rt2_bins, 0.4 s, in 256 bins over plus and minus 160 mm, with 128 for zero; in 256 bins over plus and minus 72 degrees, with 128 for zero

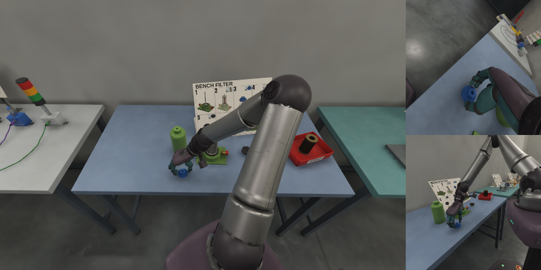R 444 -6 26, 0 0 -100, 36 93 0, 43, tips 15 18 125, 23 75 126, 6 75 125, -10 40 66, -21 39 59. Base. Camera 13 115 742, 60 -32 -73, -47 -88 0

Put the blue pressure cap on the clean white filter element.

0 128 128 128 128 128 128 195 128 137 128 128 121 128 128 121 128 128 128 128 128 128 128 128 128 128
